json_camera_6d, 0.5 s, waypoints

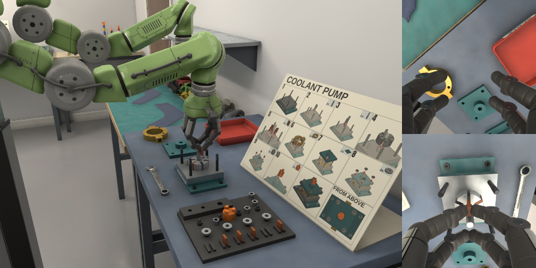R -3 25 925, -6 86 51, -94 12 -30, 1, tips 18 -8 146, 18 9 146, -18 6 146, -18 -6 146. L -55 -162 1218, 1 92 38, 95 11 -31, 55, tips 19 35 146, 18 -36 146, -18 -35 147, -18 35 146. Base. Camera 481, -1 -93 -38
{"right": {"position": [-0.003, 0.025, 0.925], "rotation": [0.323, 0.500, -0.803, -0.945, 0.121, -0.305], "gripper": 0.001, "thumb": [0.018, -0.008, 0.146], "index": [0.018, 0.009, 0.146], "middle": [-0.018, 0.006, 0.146], "ring": [-0.018, -0.006, 0.146]}, "left": {"position": [-0.055, -0.162, 1.218], "rotation": [0.324, -0.364, 0.873, 0.946, 0.111, -0.305], "gripper": 0.055, "thumb": [0.019, 0.035, 0.146], "index": [0.018, -0.036, 0.146], "middle": [-0.018, -0.035, 0.147], "ring": [-0.018, 0.035, 0.146]}, "base": [0.000, 0.000, 0.000]}

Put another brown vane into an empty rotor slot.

{"right": {"position": [-0.003, 0.042, 0.933], "rotation": [0.318, 0.507, -0.801, -0.946, 0.117, -0.302], "gripper": 0.000, "thumb": [0.018, -0.001, 0.143], "index": [0.018, 0.000, 0.142], "middle": [-0.018, -0.003, 0.142], "ring": [-0.018, 0.003, 0.142]}, "left": {"position": [-0.054, -0.161, 1.218], "rotation": [0.324, -0.365, 0.873, 0.946, 0.110, -0.305], "gripper": 0.055, "thumb": [0.019, 0.035, 0.146], "index": [0.018, -0.036, 0.146], "middle": [-0.018, -0.035, 0.147], "ring": [-0.018, 0.035, 0.146]}, "base": [0.000, 0.000, 0.000]}
